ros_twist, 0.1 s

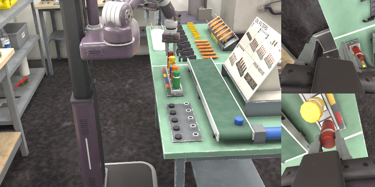R 337 259 978, 0 -1 -100, -96 28 0, 33. L 244 477 1111, 0 0 -100, 84 -55 0, 57. Base. Camera 112 -1519 1683, 2 88 -47, 100 -4 -4

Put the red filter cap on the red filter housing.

right_twist: {linear: {x: 0.000, y: 0.000, z: 0.000}, angular: {x: 0.00, y: 0.00, z: 0.00}}
right_gripper: {position: 0.049}
left_twist: {linear: {x: 0.000, y: 0.000, z: 0.000}, angular: {x: 0.00, y: 0.00, z: 0.00}}
left_gripper: {position: 0.057}
cmd_vel: {linear: {x: 0.000, y: 0.000}, angular: {z: 0.00}}
